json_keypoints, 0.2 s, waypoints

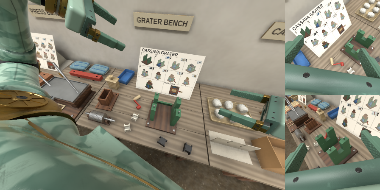R 444 -104 1079, 22 92 -34, 97 -25 -5, 110. L 375 291 1227, 72 -34 -61, -60 -74 -29, 110. Base. Camera 141 41 1337, 52 34 -79, 55 -84 0
{"right": {"points": [417.9, -214.1, 1120.2, 381.0, -88.1, 1083.0, 506.7, -120.3, 1075.9]}, "left": {"points": [289.0, 332.1, 1300.4, 335.8, 242.7, 1208.5, 414.2, 339.3, 1246.4]}, "base": [0.0, 0.0, 0.000]}

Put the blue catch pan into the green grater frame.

{"right": {"points": [418.1, -214.0, 1120.1, 381.1, -88.0, 1082.9, 506.8, -120.2, 1075.9]}, "left": {"points": [307.3, 341.7, 1300.5, 354.6, 249.3, 1211.8, 430.5, 350.3, 1242.4]}, "base": [0.1, 0.1, 0.000]}
